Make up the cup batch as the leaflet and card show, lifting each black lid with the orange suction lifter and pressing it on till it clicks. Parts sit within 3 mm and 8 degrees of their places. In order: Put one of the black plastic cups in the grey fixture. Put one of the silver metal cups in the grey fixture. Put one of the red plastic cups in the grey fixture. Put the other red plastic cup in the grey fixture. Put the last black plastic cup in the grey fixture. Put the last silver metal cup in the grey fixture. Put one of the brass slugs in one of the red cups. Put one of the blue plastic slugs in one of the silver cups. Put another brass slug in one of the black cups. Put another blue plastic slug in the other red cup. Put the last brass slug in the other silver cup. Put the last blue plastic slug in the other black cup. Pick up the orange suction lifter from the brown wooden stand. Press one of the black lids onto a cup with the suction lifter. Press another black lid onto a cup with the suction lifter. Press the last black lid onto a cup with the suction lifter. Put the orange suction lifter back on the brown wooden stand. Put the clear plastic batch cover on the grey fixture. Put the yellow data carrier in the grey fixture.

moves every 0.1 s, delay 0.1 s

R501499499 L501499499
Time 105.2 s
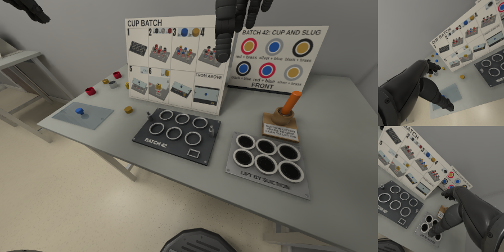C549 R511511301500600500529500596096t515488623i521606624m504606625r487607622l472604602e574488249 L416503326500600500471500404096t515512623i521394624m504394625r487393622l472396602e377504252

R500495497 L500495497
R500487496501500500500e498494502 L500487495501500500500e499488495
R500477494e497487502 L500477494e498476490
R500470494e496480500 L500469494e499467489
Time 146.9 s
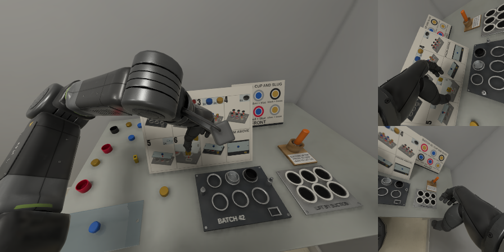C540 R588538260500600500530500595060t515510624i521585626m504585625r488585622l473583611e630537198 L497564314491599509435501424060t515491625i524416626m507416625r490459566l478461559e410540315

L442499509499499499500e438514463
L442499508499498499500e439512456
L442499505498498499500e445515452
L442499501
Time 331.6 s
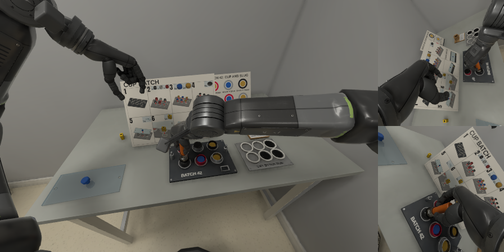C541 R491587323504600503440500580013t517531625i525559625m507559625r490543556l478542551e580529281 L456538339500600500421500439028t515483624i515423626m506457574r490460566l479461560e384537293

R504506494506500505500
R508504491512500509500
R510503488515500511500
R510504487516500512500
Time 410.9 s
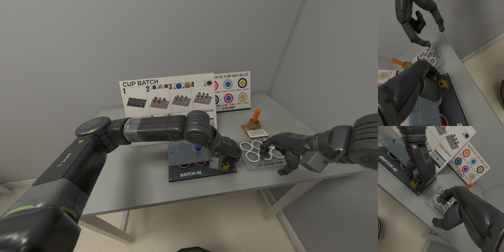C541 R560586305500600500471500596046t515516625i524577626m507577626r490540566l478539560e627536230 L529603315500600500401500483010t515472624i516438625m507455563r489458556l478458551e427564321

hold
hold
hold
L499501500
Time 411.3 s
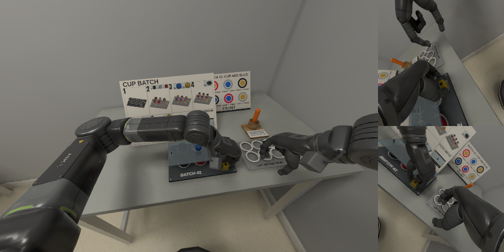C541 R560586306500600500471500596046t515516625i524577626m507577626r490540566l478539560e627536231 L529603316500600500401500483010t515472624i516438625m507455563r489458556l478458551e427564321

L499501501
hold
L499501501
hold
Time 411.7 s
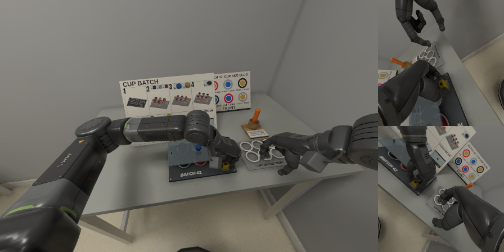C541 R560586306500600500471500596046t515516625i524577626m507577626r490540566l478539560e627536231 L529603316500600500401500483010t515472624i516438625m507455563r489458556l478458551e427564321

hold
hold
Lt502483496i503517494m500500501r500499500
L499502500t502477493i504523491
L499503501
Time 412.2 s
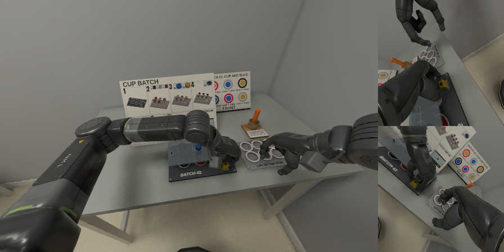C541 R560586306500600500471500596046t515516625i524577626m507577626r490540566l478539560e627536231 L529603316500600500401500483010t516472624i517439625m507455563r490457556l478458551e427564321

L498504500t502477492m500500499
L498504500
L499505500
L499505500
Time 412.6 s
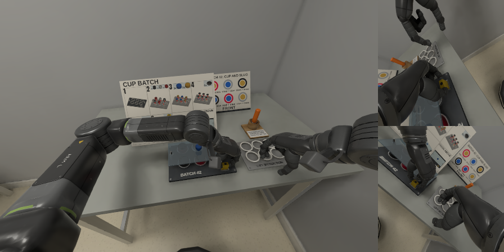C541 R560586306500600500471500596046t515516625i524577626m507577626r490540566l478539560e628536231 L529603317501600500401501483009t516471624i518439625m507455562r490457556l478458551e427565321

hold
hold
L499505500499499500500
L499506500499498500500
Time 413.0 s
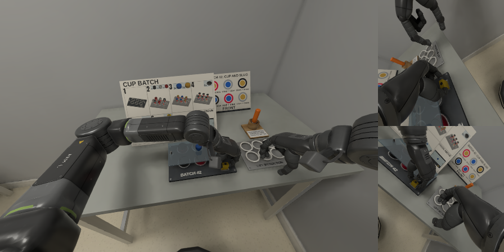C541 R560586306500600500471500596046t515516625i524577626m507577626r490540566l478539560e628536231 L529604317501600500401501483009t516472624i518439625m507455562r490457556l478458551e427565321

L499506500500497501500
L499507500
L499507500500499500500t503477493
hold
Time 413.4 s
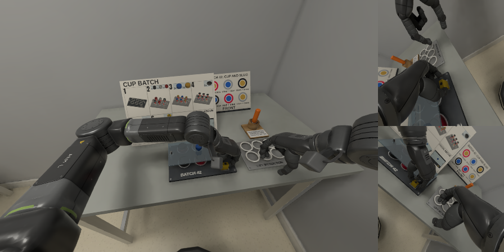C541 R560586306500600500471500596046t515516625i524577626m507577626r490540566l478539560e628536231 L529605317500600500402500480009t516472624i518439625m507455562r490457556l478458551e428565321

hold
L499505500
L499506500
L499507500
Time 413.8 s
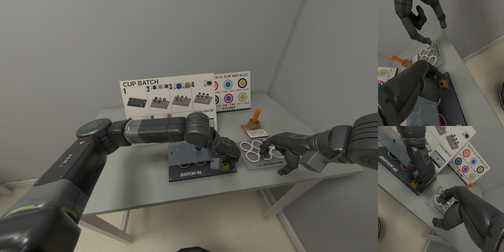C541 R560586306500600500471500596046t515516625i524577626m507577626r490540566l478539560e628536231 L529605317501600500402501480010t516472624i519440625m507455562r490457556l478458551e427566321

hold
L499507500
Lt504476492
L499504500
L499501499
L499499499
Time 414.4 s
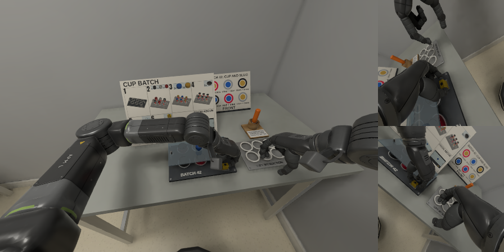C541 R560586306500600500471500596046t515516625i524577626m507577626r490540566l478539560e628536231 L529605317501600500402501480010t516472624i519440625m507455562r490457556l478458551e427566321

L499498499
L499498499
hold
L499498499
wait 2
Lt502487497i500512496
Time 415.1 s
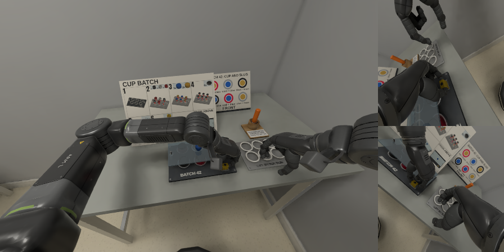C541 R560585305500600500471500596046t515516625i524577626m507577626r490540566l478539560e627536230 L529604316501600500402500480011t516473624i518438625m507455562r490457556l478458551e427565320

Lt500501500i500501500
Li500499500
Lt500501500i500499500
Lt500501500i500498500
Lt501502500i501498500
Lt500508500i500490500m500501504r500502503l501502502
Li498489500m500502507r500501503l501503503
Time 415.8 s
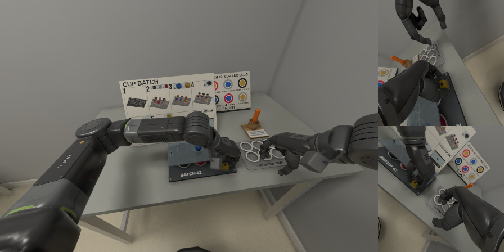C541 R560586305500600500471500596046t515516625i524577626m507577626r490540566l478539560e627536230 L529604316500600500402500480017t516477624i519433626m507456563r490457557l478459552e427565320

L500500499t499505500i497492500m500502507r500502506l500502505
Lm499500506r500500504
Lt499500500m499499505r500500502l500500503
Li499499500r500500502
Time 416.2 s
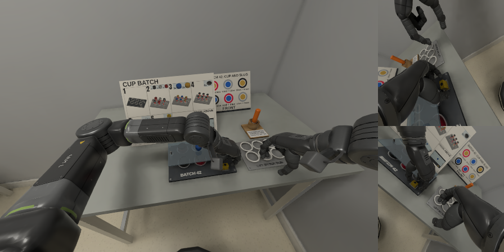C541 R560586305500600500471500596046t515516625i524577626m507577626r490540566l478539560e627536230 L529604316500600500402500480026t516482624i516426626m506457572r490459562l478461557e427565321

Lr500500502l501500502
Lr500500502
Lm500500501r500500502l501500502
hold
L499495499l500500501
L499488499r500501501
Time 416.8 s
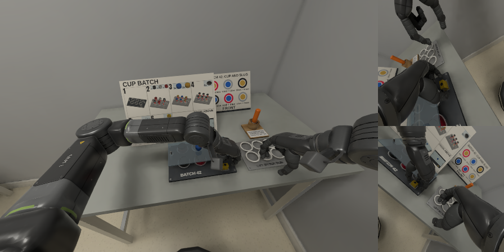C541 R560586305500600500471500596046t515516625i524577626m507577626r490540566l478539560e627536230 L529604316500600500402500480026t515482624i515424626m506457574r490459565l479461559e427565321

L499477500500499500500
L499466500500498500500
L499455500500496500500e505472503
L499448499500493501500
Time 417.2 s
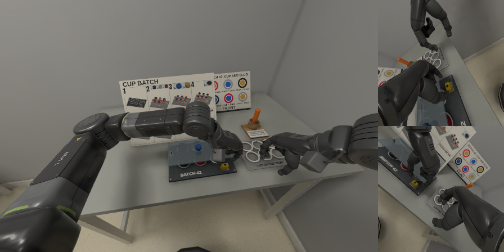C541 R560586305500600500471500596046t515516625i524577626m507577626r490540566l478539560e627536230 L529592316500600500403500477026t515482624i515424626m506457574r490460566l478461560e428558321

L499442499500490500500
L498442499500490500500
L493442501500490500500
L486444503500490500500
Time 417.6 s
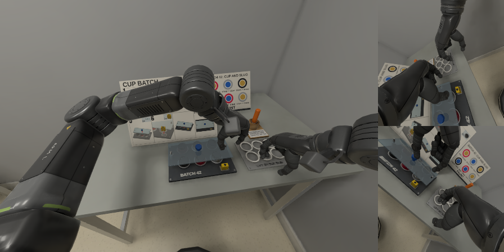C541 R560586305500600500471500596046t515516625i524577626m507577626r490540566l478539560e627536230 L528569316500600500407500464026t515482624i515424626m506457574r490460566l478461560e431545322

L473453507500490500500e484471492
L460464510500490500500e470482490
L450478513500490500500e460494488
L445491514500490501500e455503486
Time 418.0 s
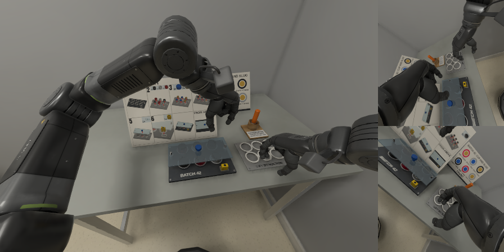C541 R560586306500600500471500596046t515516625i524577626m507577626r490540566l478539560e627536231 L514554321501600500413501451026t515482624i515424626m506457574r490460566l478461560e421537318

L447500514500490501500
L454504511500492500500
L465508508500494500500
L478510505500495501500
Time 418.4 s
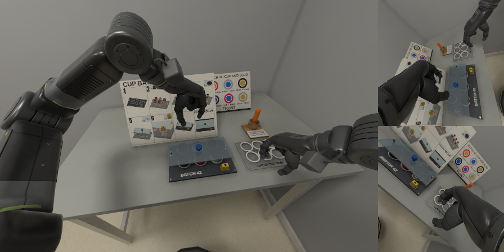C541 R560586306500600500471500596046t515516625i524577626m507577626r490540566l478539560e628536230 L496555326501600500419500441026t515482624i515424626m506457574r490460566l478461560e405541312

L490508502
L497504500
hold
hold
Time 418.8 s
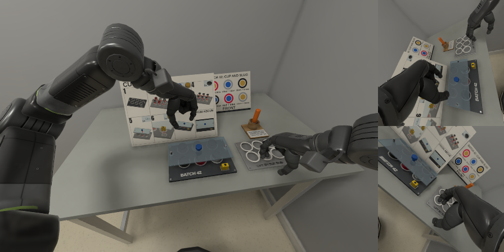C541 R560586306500600500471500596046t515516625i524577626m507577626r490540566l478539560e628536231 L493558327500600500421500439026t515482624i515424626m506457574r490460566l478461560e402542311

hold
hold
hold
hold
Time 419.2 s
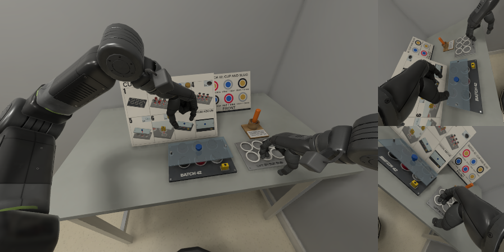C541 R560586306500600500471500596046t515516625i524577626m507577626r490540566l478539560e628536231 L493558327500600500421500439026t515482624i515424626m506457574r490460566l478461560e402542311

L500499499
hold
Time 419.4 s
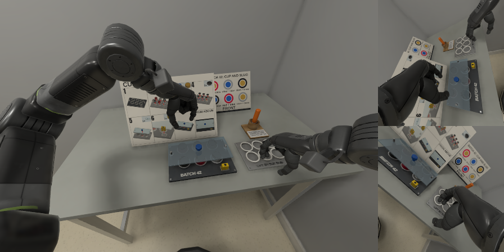C541 R560586306500600500471500596046t515516625i524577626m507577626r490540566l478539560e628536231 L493558327500600500421500439026t515482624i515424626m506457574r490460566l478461560e402542311

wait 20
L500499499
done
